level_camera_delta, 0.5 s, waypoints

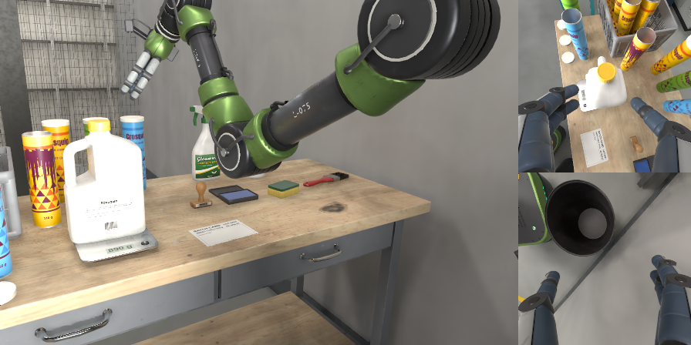R 739 573 893, 0 100 0, 22 0 97, 126, tips 0 -75 146, 12 74 147, -12 74 147. L -285 77 927, -53 83 -15, -26 1 97, 73, tips 0 46 145, 12 -44 147, -12 -44 146. Camera 1318, 1 27 96, 100 -3 0

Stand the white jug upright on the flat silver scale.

done
